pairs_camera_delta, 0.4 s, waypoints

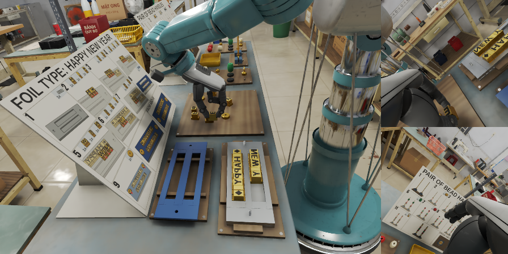R 85 -501 813, 13 82 56, -92 -12 38, 96, tips 15 -12 123, 21 106 124, 4 106 125. L 58 -37 630, 13 82 56, -99 5 16, 5, tips 15 -33 124, 16 -62 125, 7 -45 64. Base. Camera 379, -13 -82 -56

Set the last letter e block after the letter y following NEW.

L: position x=+6 y=+3 z=-6 rotation rx=-0.9 ry=-5.1 rz=-3.5 grip=-5 thumb thumb_x=+1 thumb_y=-5 thumb_z=-1 index index_x=+1 index_y=+5 index_z=-1 middle middle_x=+0 middle_y=+0 middle_z=+0 | base forward=+0 left=+0 turn_left=+0.0
